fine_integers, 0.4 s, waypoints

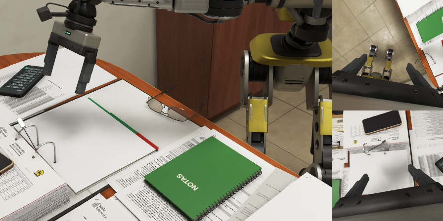R 381 -646 897, 36 -30 -88, -59 -81 3, 110. L 339 -40 1054, 0 0 -100, 0 -100 0, 110. Camera 1124 -361 1337, -82 -5 -57, -7 100 0
38089,-64620,89662,27465,-8826,6692,11000,33902,-4029,105439,31410,12,0,11000

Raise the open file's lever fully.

43312,-66863,87575,25860,-10580,8127,11000,33904,-4035,105434,31414,11,-6,11000
